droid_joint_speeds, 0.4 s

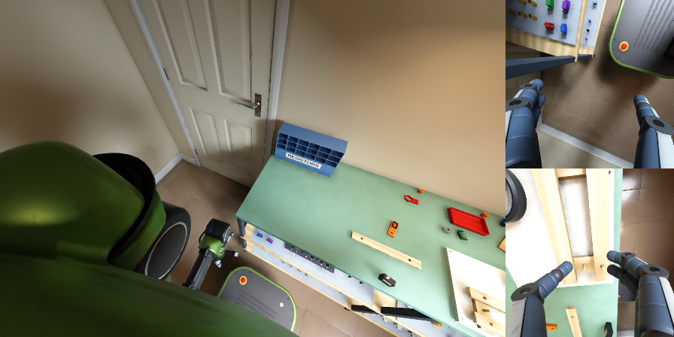R joints 61 31 81 34 -91 126, 419 -711 894, -1 0 -100, -100 0 1, 49, tips 0 -34 145, 12 33 146, -12 33 147. L joints 9 -38 124 0 -111 0, 204 240 705, 25 4 -97, -95 -15 -26, 126, tips 0 75 145, 12 -74 147, -12 -74 147. Torso joints 579. Base. Camera 98 33 1577, 54 28 -79, 46 -89 0

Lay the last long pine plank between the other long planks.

[-0.34, -0.41, 0.65, -0.12, -0.03, 0.36, 0.60, 0.000, 0.000, 0.000, 0.000, 0.000, 0.000, 0.000, 0.000, 0.000, 0.00, 0.00, 0.00, 0.00, 0.00, 0.00, 0.00, 0.000, 0.000, 0.000, 0.000, 0.000, 0.000, 0.000, 0.000, 0.000, 0.000, 0.000, 0.000, 0.000]
